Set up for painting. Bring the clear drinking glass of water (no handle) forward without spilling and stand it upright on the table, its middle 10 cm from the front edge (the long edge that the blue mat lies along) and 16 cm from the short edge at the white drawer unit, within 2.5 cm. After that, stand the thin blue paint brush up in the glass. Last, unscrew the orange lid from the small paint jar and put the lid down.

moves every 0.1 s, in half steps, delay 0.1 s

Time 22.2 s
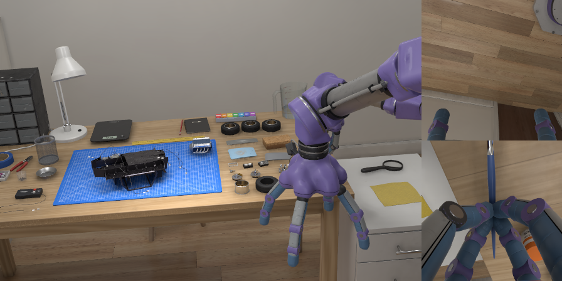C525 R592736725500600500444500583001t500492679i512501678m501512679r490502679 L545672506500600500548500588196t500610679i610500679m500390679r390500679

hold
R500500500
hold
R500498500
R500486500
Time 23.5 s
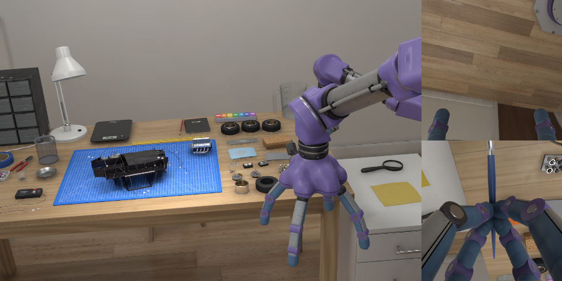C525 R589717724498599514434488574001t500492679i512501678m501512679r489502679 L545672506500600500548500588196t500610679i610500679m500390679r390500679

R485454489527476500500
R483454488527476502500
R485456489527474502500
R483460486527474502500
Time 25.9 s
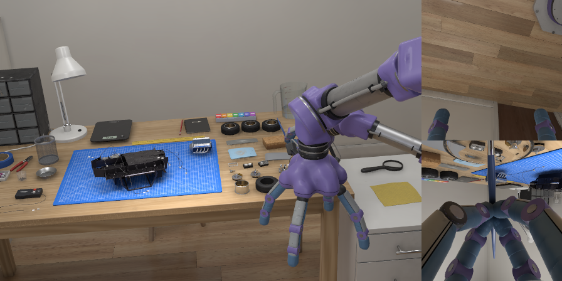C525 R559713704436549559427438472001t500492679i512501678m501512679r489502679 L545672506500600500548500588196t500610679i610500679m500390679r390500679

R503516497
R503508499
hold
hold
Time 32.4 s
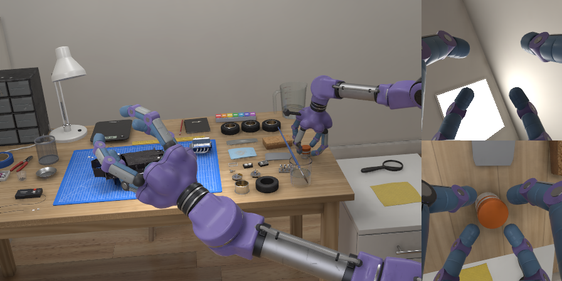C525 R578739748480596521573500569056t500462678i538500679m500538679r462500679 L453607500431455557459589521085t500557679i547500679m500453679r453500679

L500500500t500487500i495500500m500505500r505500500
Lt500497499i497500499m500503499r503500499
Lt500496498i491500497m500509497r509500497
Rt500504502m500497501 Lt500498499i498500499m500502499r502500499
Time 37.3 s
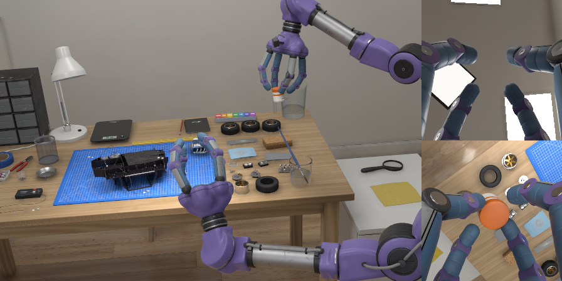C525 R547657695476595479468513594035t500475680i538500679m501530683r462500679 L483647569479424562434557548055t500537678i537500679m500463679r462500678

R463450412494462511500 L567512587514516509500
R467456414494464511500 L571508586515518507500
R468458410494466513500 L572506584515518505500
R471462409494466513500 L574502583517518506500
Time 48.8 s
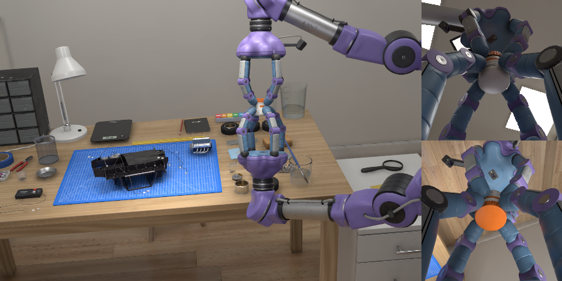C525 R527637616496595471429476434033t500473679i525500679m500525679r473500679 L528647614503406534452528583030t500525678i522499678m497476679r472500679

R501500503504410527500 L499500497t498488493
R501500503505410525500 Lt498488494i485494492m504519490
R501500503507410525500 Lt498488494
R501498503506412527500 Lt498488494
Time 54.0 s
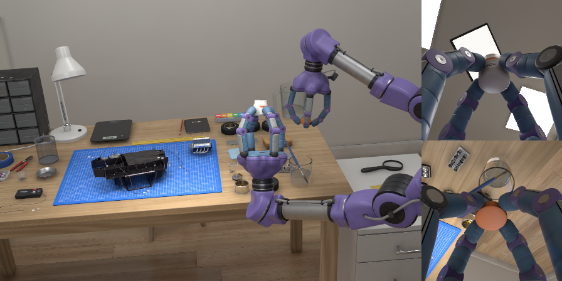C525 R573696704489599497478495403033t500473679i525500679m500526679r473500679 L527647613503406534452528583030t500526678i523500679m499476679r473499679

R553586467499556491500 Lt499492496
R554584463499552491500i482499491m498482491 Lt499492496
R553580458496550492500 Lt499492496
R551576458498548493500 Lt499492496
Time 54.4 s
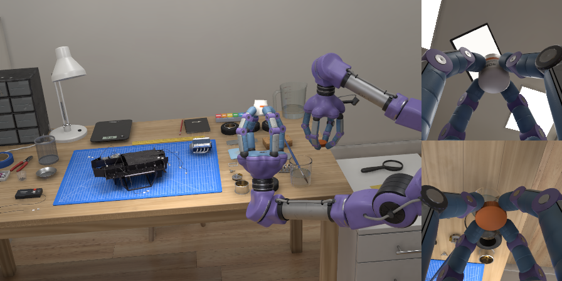C525 R585714697495600501439497421033t500473679i525500679m500526679r473500679 L527647613503406534452528583030t500526678i523500679m499476678r473499679

R549574459498546493500 Lt499492496
R538572466497534495500 Lt499492496
R526572479499520496500 Lt499492496
R511568491499510497500 Lt499492496
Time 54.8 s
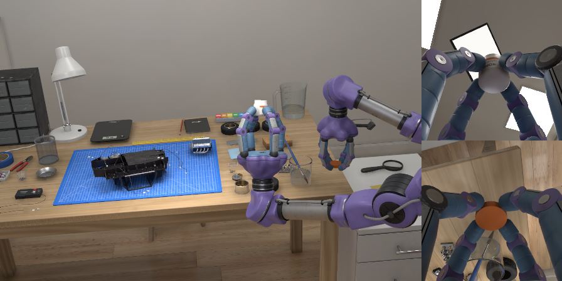C525 R595730688499600500417499444033t500473679i525500679m500526679r473500679 L527647613503406534452528583030t500526678i523500679m499476678r473499679

R503560497t500509496i488499494m498487494r513500494 Lt499492496
R500548500t500510495i486499493m498485493r515500493 Lt499492496
R501538498t500511495i484499492m498484492r517501492 Lt499492496
R500524500t500513494i482498491m498482491r519501491 Lt499492496
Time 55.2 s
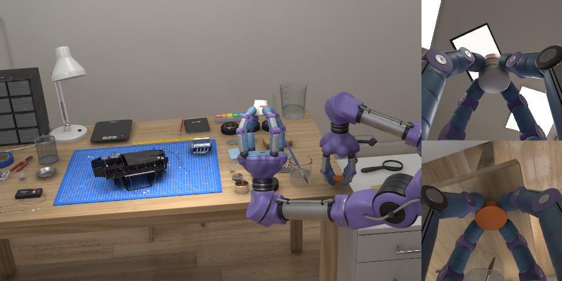C525 R597742687500600499414500448033t500473679i525500679m500526679r473500679 L527647613503406534452528583030t500526678i523500679m499476678r473499679

R500514500t500511494i485498492m498485492r516501492 Lt499492496
R500506500t500509496i488498494m498487494r514501494 Lt499492496
Lt499492496
Lt499492496m503515493
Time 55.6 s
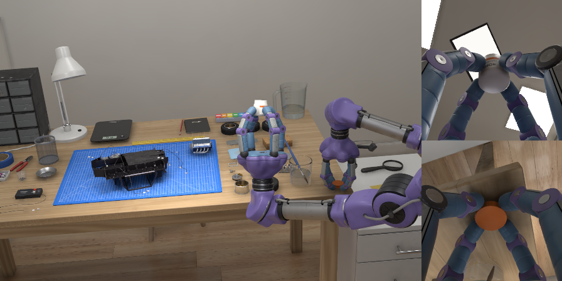C525 R597747687500600500415500448033t500473679i525500679m499526679r473500679 L527647613503406534452528583030t500526678i523500679m499476678r473499679

Rr514501493 Lt499492496
Rt500508497i490499496m499490496r511501495 Lt499492496
Rt500503498i496500498m500496498r504500498 Lt499492496
R500502500t500499500i501500500m500501500r499500500 Lt499492496m503515492
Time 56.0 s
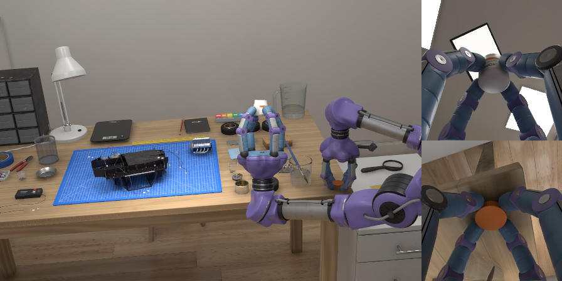C525 R597747687500600500415500448034t500473679i525500679m499526679r472500679 L527647613503406534452528583030t500526678i523500679m499476679r473499679

Rt500497500i503500500m500503500r497500500 Lt499492496
Rt500495500i505500500m500505500r495500500 Lt499492496
Rt500490500i512500500m500511500r490500500 Lt499492496
Rt500489500i513500500m500512500r490500500 Lt499492497
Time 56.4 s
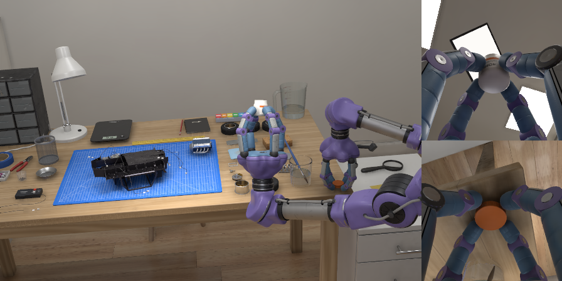C525 R597747687500600500415500448041t500469679i528500679m500529679r469500679 L527647613503406534452528583030t500526678i523500679m499476679r473499679

Rt500491500i512499500m500511500r491500500 Lt499492497
R500500500t500494500i508499500m500507500r494500500 Lt499492496
R500488500t500499500i503499500m501503500r498500500 Lt499492496
R500474500t500505499i492500498m500493498r507500498 Lt499492496
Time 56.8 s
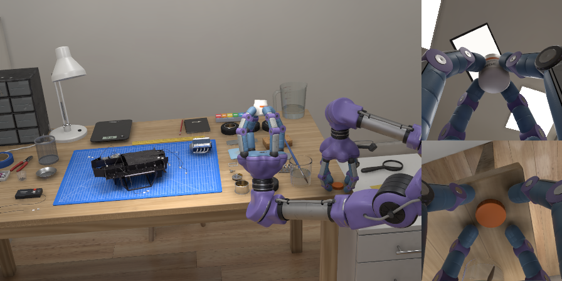C525 R597747687500600500415500448063t500458679i541500679m500541679r459500679 L527647613503406534452528583030t500526679i523500679m499476678r473499679

R497450501t500511497i484500495m500484495r515500495 Lt499492496i491496496
R492430499t500503500i497500500m500498500r502500500 Lt499492496
R473424498497506503500t500502500i499500500m500499500r501500500 Lt499492496
R455426496494510506500t500497502i506500503m500506503r494500503 Lt499492496r513504494
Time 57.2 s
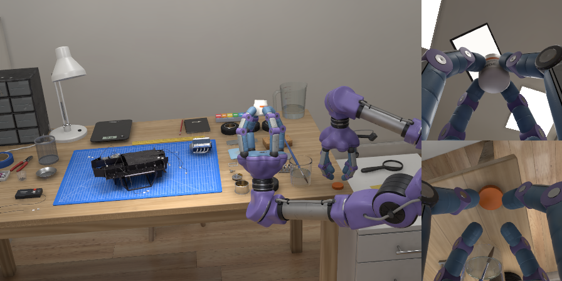C525 R596735687499600500414499449048t500465678i532500677m500532677r468500677 L527647613503406534452528583030t500526679i523500679m499476678r473499679

R435426494491514508500 Lt499492496
R421428489489516509500 Lt499492496
R418428486488518511500 Lt499492496
R421426485488518511500 Lt499492496
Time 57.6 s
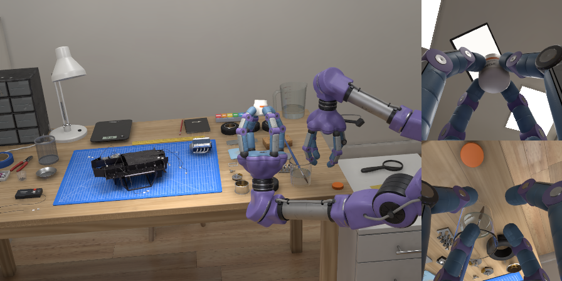C525 R581719685492599494409490459053t500463679i536500679m500536679r464500679 L527647613503406534452528583030t500526679i523500679m499476678r473500679

R424424482488516511500 Lt499492496
R426422480488516511500 Lt499492496
R431422478487514508500 Lt499491496
R434420477487514508500 Lt499491496m502514493
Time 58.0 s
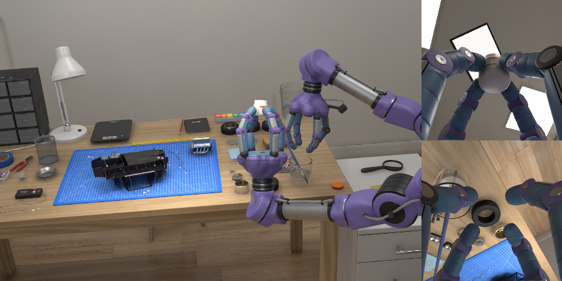C525 R566705681485598487406482470053t500463679i536500679m500536679r463500679 L527647613503406534452528583030t500526679i523500679m499476678r473500679

R435420473487514508500 Lt499491496
R439418468486514506500 Lt499491496
R442416464486514506500 Lt499492496
R445416461484514503500 Lt499492496
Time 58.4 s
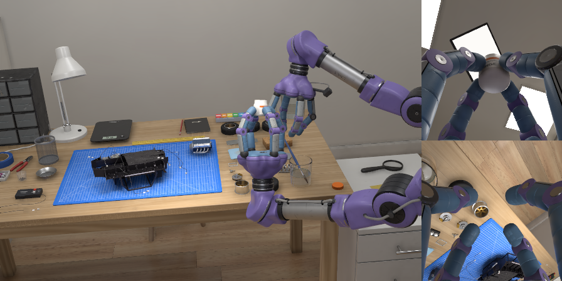C525 R551685674478595478405474484054t500463679i537500679m500536679r463500679 L527647613503406534452528583030t500526679i523500679m499476678r473500679

R447416456483514501500 Lt499491496
R450416452483514501500 Lt499491496
R456420448483512501500 Lt499491496
R461422445482512498500 Lt499491496
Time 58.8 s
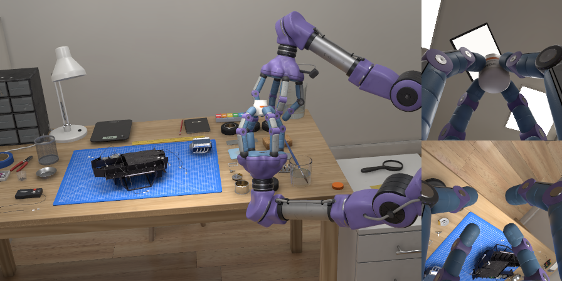C525 R539667664475592469404473498054t500463679i537500679m500536679r463500679 L527647613503406534452528583030t500526679i523500679m499476678r473500679

R462426442481512494500 Lt499491496
R466428436482512492500 Lt499491496
R472430432480512491500 Lt499491496
R475432427480514489500 Lt499491496m503514493
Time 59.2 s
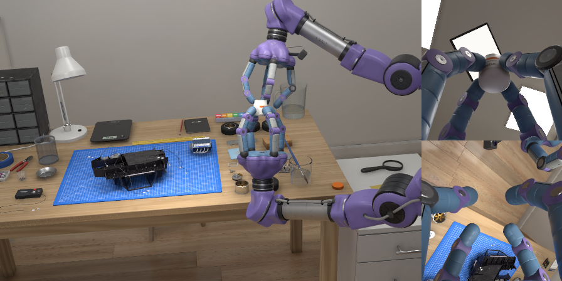C525 R532651650476588459403478510054t500463679i537500679m500536679r463500679 L527647613503406534452528583030t500526679i523500679m499476678r473500679

R479436422480514485500 Lt499491496
R483438415479512481500 Lt499491496
R490444415480512479500 Lt499491495
R493454418481512479500 Lt499491495
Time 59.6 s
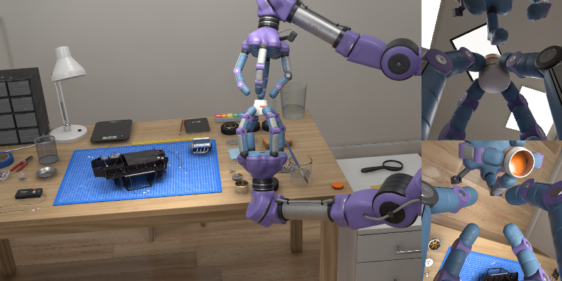C525 R528637633482584448403493522054t500463679i537500679m500536679r463500679 L527647613503406534452528583030t500526679i523500679m499476678r473500679

R495478431487508483500 Lt499491495
R498502449491506489500 Lt499491496
R498522466494502494500 Lt499491496
R500532481 Lt499491496
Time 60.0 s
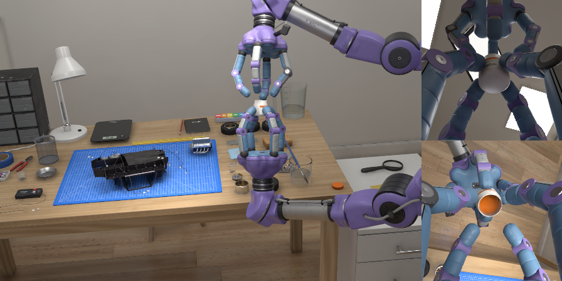C525 R527634619488580442404506528054t500463679i537500679m500536679r463500679 L527647613503406534452528583030t500526678i523500679m499476678r473500679

R499528491 Lt499491496
R500518494 Lt499491496
Lt499491496r514503494
R500502500 Lt499491496
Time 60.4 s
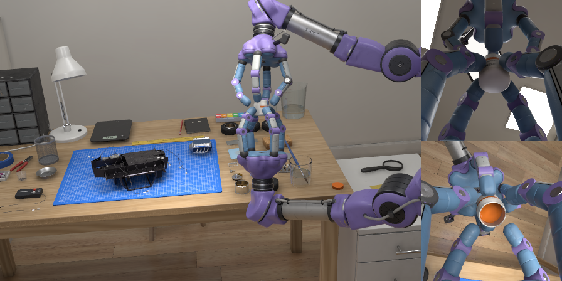C525 R527638617489580441404507528054t500463679i537500679m500536679r463500679 L527647613503406534452528583030t500526679i523500679m499476678r473500679

Lt499491496
Lt499491496
Rt500504501m500497500 Lt499491496
Lt499491496
Rt500504501 Lt499491496
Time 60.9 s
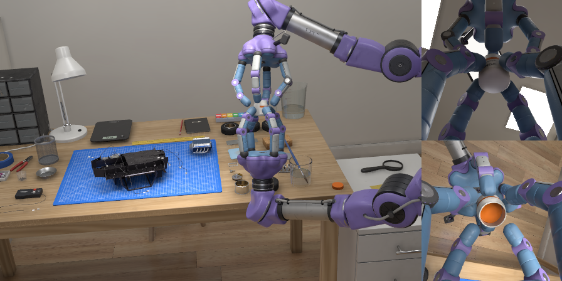C525 R527639617489580441404507528053t500464679i537500679m500536679r463500679 L527647613503406534452528583030t500526679i523500679m499476678r473500679

Rt500504501m500497500 Lt499491496
Rt500505500m500497500 Lt499491496
Rt500506499m500497500 Lt499491496
Rt500508498m500497500 Lt499491496
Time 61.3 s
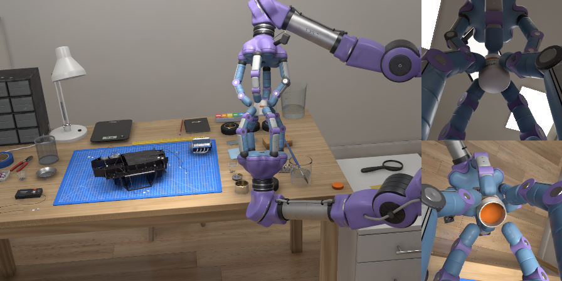C525 R527639617489580441404507528045t500469681i537500679m500533679r463500679 L527647613503406534452528583030t500526679i523500679m499476678r473500679

Rm500497500 Lt499491496
Rt500507498m500497500 Lt499491496
Rt500507498m500497500 Lt499490495r514503493
Rt500507498m500497500 Lt499489494i489496494m502516492r516503492
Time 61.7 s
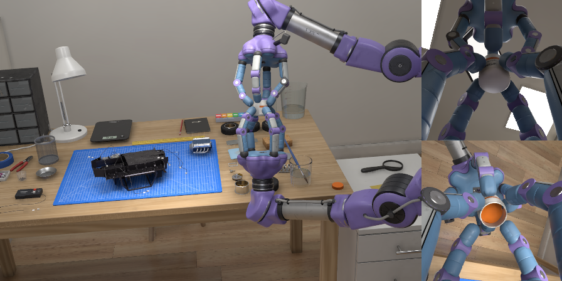C525 R527639617489580441404507527035t500475680i537500679m500529679r463500679 L527647613503406534452528583030t500526679i523500679m499476678r473500679

Rt500508498m500497500 Lt499488493i487496493m502517491r518503491
Rt500508497m500497500 Lt499488494i486496493m502518491r517503492
Rt500509496m500497500 Lt499490495i489497495m502515493r513502494
Rt500509495 Lt500496498i496499498m501506497r505501498
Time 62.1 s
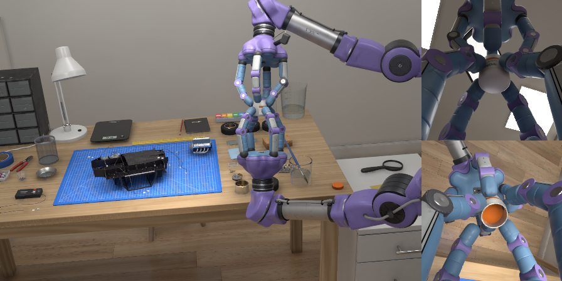C525 R527639617489580441404507527030t500477680i537500679m500527679r463500679 L527647613503406534452528583030t500526678i523500679m498477678r473500679

Rt500507495m501497500 Lt500501500i501500500m500499500r499500500
Rt500506496 Lt500503500i503500500m500497500r497500500
Rt500504496m501496500 Lt500505500i505500500m500495500r496500500
Rt500501498 Lt500511500i515500500m501486500r489500500
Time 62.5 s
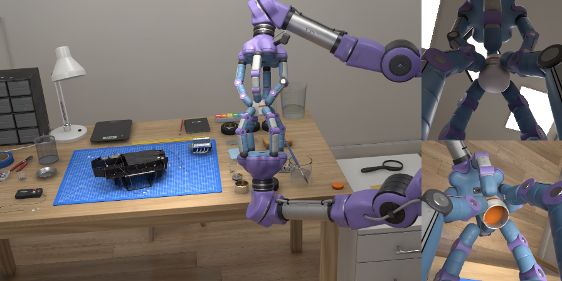C525 R527639617489580441404507527030t500479678i537500679m500529681r463500679 L527647613503406534452528583033t500528679i524500679m498475679r471500679

Lt500511500i513500500m501488500
Lt500506500i509500500r494500500
Lt500501500m501497500r499500500
hold
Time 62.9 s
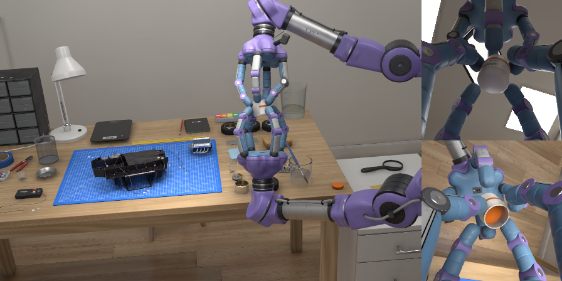C525 R527639617489580441404507528030t500479677i537500679m501529682r463500679 L527647613503406534452528583057t500539679i537500679m499463679r461500679

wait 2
R499494502
R501486504
R500474513500502500500
R502466520502504501500
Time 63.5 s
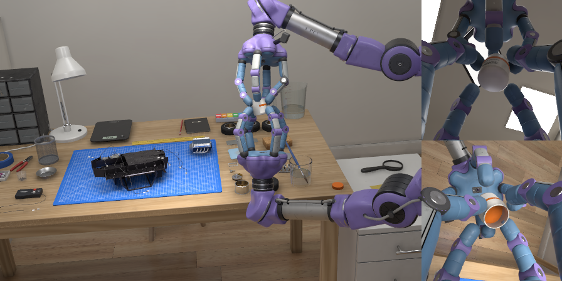C525 R527637617489580441404507527030t500478677i537500679m501528682r463500679 L527647613503406534452528583056t500538679i538500679m500463679r462500679

R502464534504508499500
R502470551506514496500
R503482568508522494500
R503490581513528494500
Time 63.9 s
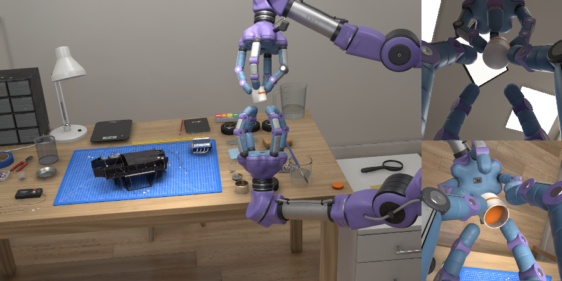C525 R527631623487581443405507532030t500478677i537500679m501528682r463500679 L527647613503406534452528583056t500538679i538500679m500463679r462500679

R505496588515532492500
R507498590513534494500t500500502
R508502591513536494500t500503501m500496499
R511504590513536494500t500505500
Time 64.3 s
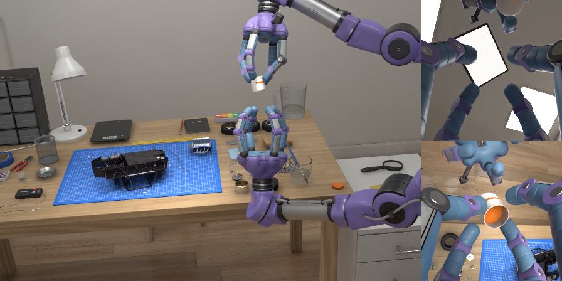C525 R528629643479587456417508555031t500478677i537500679m501528682r463500679 L527647613503406534452528583056t500538679i538500679m500463679r462500679

R513506588513536494500t500505500
R515508589511536493500m501496499
R517512585509536492500t500502499
R517516583508536494500
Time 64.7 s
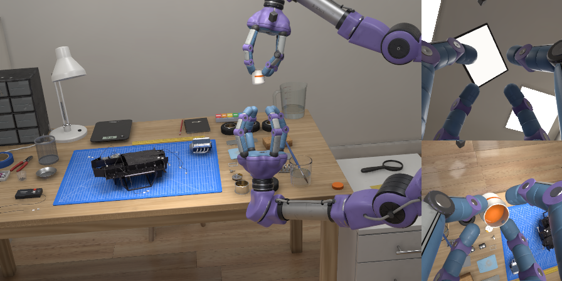C525 R531631663474592469435507576030t500479680i537500679m501529683r463500679 L527647613503406534452528583056t500538679i538500679m500463679r462500679

R518520581508538494500
R520524580508538494500
R522528576508536496500
R522536574508538496500
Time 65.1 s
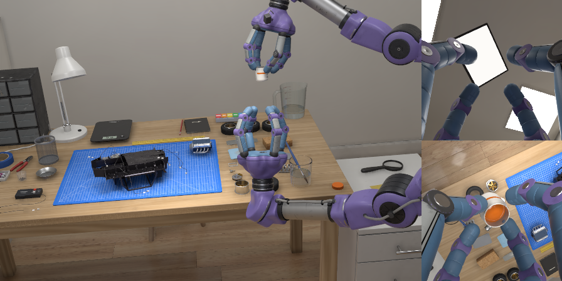C525 R535635681472594482459505591030t500479679i537500679m502529683r463500679 L527647613503406534452528583056t500538679i538500679m500463679r462500679

R521542572506538496500
R522546568504538495500
R525554567505538497500
R523560564505536497500
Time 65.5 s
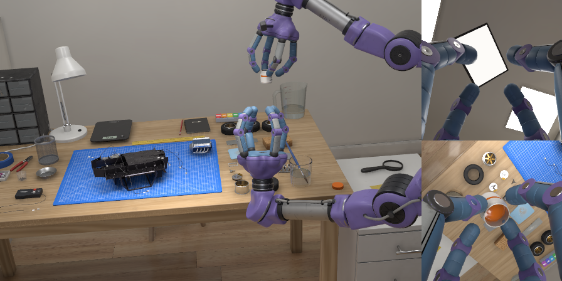C525 R539644697472596493486503599030t500479679i537500679m502529683r463500679 L527647613503406534452528583056t500538679i538500679m500463679r462500679

R524566562503536497500
R525570559505538497500
R530578558505536497500
R529580553504536499500
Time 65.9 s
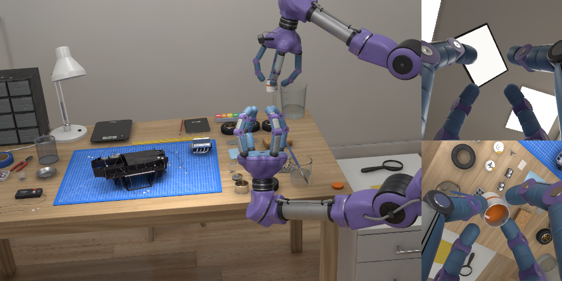C525 R544656710473596502510501599030t500479679i537500679m502529683r463500679 L527647613503406534452528583056t500538679i538500679m500463679r462500679

R530584550504534499500
R533586548506534500500
R534588545506532500500
R535590543506530500500
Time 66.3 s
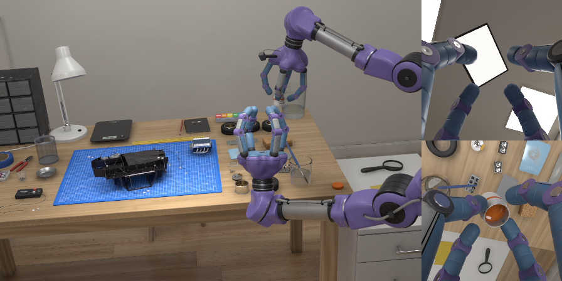C525 R552676723477596513539497592030t500479679i537500679m502529683r463500679 L527647613503406534452528583056t500538679i538500679m500463679r462500679

R538590539508528501500
R539592536508528501500
R541592534508526501500
R544590533510526501500
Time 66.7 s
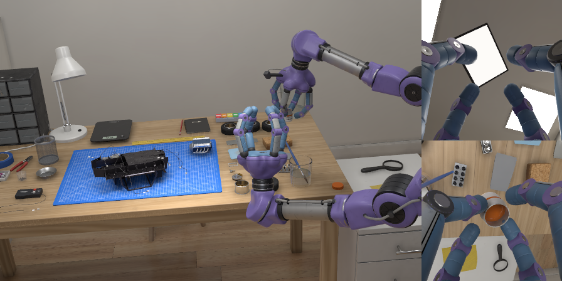C525 R560696732481596522558493581030t500479679i537500679m502529683r463500679 L527647613503406534452528583056t500538679i538500679m500463679r462500679

R547588530510524501500
R546588527510522503500
R544586527510520503500
R543582524510518501500
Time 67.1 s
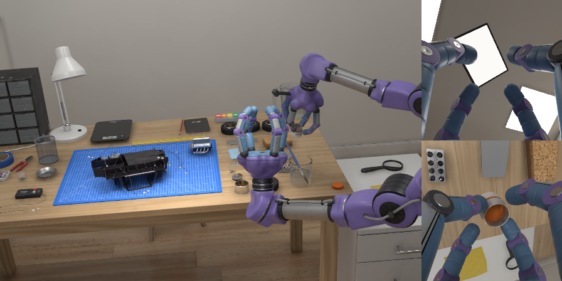C525 R570715739484594531572489568030t500479679i537500679m502529683r463500679 L527647613503406534452528583056t500538679i538500679m500463679r462500679

R533574521508512501500
R519568519504508501500
R508556515502504501500
R501546509502502501500
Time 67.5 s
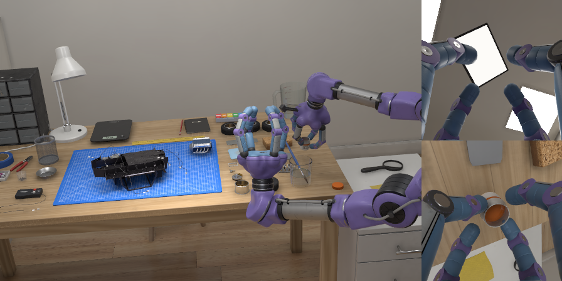C525 R577731745487592537579487560030t500479679i537500679m502529683r463500679 L527647613503406534452528583056t500538679i538500679m500463679r462500679

R498534506
R499524504
R497514501
R498508499
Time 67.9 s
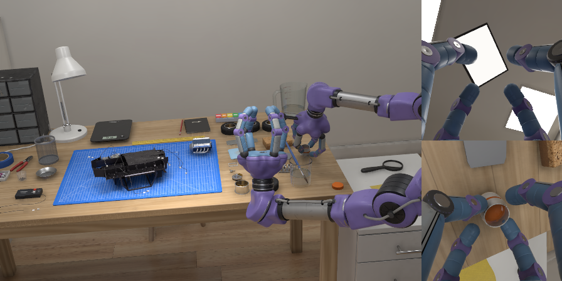C525 R577739746488592538580487559030t500479679i537500679m502529683r463500679 L527647613503406534452528583056t500538679i538500679m500463679r462500679

hold
hold
hold
hold
